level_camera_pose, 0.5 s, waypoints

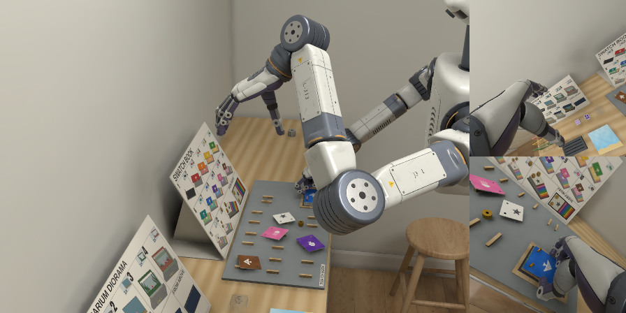R 251 987 1783, 1 100 -2, -99 1 16, 33, tips 16 15 111, 15 79 111, 6 45 63, -10 42 56, -22 42 51. L 26 466 1132, 0 100 0, 98 0 -19, 96, tips 15 12 123, 21 -106 124, 4 -106 125, -13 -107 122, -28 -104 102. Base. Camera 1015, -1 42 91, 100 2 0
R563747696501600498401501516033t500500500i500500500m500500500r500500500l500500500 L507617533500600500598500481096t500500500i500500500m500500500r500500500l500500500 B500500500

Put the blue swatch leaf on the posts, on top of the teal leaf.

R563747696500600498401501516038t499495507i500504507m500500501r500500501
